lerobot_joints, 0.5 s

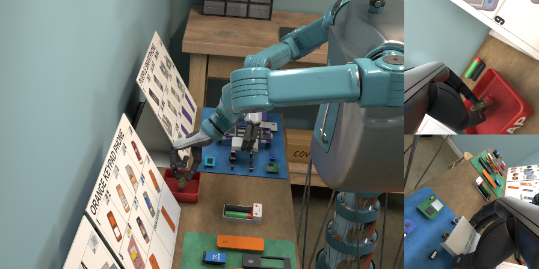R joints 30 54 -54 130 60 -58 -29, 316 -128 70, 14 -1 -99, 5 100 0, 53, tips 15 13 124, 21 81 125, 4 81 125. L joints 91 6 -124 93 -140 75 -78, 496 49 49, 7 26 -96, -100 4 -6, 6, tips 14 -30 125, 16 -58 125, 7 -44 67. Torso joints 355. Base. Camera 478 1565 961, -2 -89 -46, -100 -2 6
{"right_j1.pos": 30.1, "right_j2.pos": 53.5, "right_j3.pos": -54.4, "right_j4.pos": 129.9, "right_j5.pos": 60.0, "right_j6.pos": -58.0, "right_j7.pos": -29.2, "right_grip.pos": 56, "right_thumb_x.pos": 15.4, "right_thumb_y.pos": 12.5, "right_thumb_z.pos": 124.2, "right_index_x.pos": 20.8, "right_index_y.pos": 80.7, "right_index_z.pos": 125.2, "right_middle_x.pos": 4.2, "right_middle_y.pos": 81.0, "right_middle_z.pos": 125.5, "left_j1.pos": 90.6, "left_j2.pos": 5.8, "left_j3.pos": -124.1, "left_j4.pos": 92.9, "left_j5.pos": -140.3, "left_j6.pos": 75.3, "left_j7.pos": -77.6, "left_grip.pos": 6, "left_thumb_x.pos": 14.2, "left_thumb_y.pos": -29.8, "left_thumb_z.pos": 124.5, "left_index_x.pos": 15.9, "left_index_y.pos": -58.0, "left_index_z.pos": 125.0, "left_middle_x.pos": 6.6, "left_middle_y.pos": -43.6, "left_middle_z.pos": 67.1, "t1.pos": 354.8, "forward.pos": 0.0, "left.pos": 0.0, "turn_left.pos": 0.0}

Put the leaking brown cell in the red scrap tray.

{"right_j1.pos": 30.1, "right_j2.pos": 53.5, "right_j3.pos": -54.4, "right_j4.pos": 130.0, "right_j5.pos": 60.0, "right_j6.pos": -58.1, "right_j7.pos": -29.2, "right_grip.pos": 40, "right_thumb_x.pos": 19.3, "right_thumb_y.pos": 55.7, "right_thumb_z.pos": 111.1, "right_index_x.pos": 20.2, "right_index_y.pos": 51.8, "right_index_z.pos": 118.3, "right_middle_x.pos": 4.1, "right_middle_y.pos": 65.0, "right_middle_z.pos": 121.1, "left_j1.pos": 85.1, "left_j2.pos": 6.1, "left_j3.pos": -122.6, "left_j4.pos": 89.1, "left_j5.pos": -144.6, "left_j6.pos": 75.1, "left_j7.pos": -79.0, "left_grip.pos": 5, "left_thumb_x.pos": 14.2, "left_thumb_y.pos": -29.8, "left_thumb_z.pos": 124.5, "left_index_x.pos": 16.0, "left_index_y.pos": -58.0, "left_index_z.pos": 125.0, "left_middle_x.pos": 6.6, "left_middle_y.pos": -43.6, "left_middle_z.pos": 67.1, "t1.pos": 354.8, "forward.pos": 0.0, "left.pos": 0.1, "turn_left.pos": 0.0}
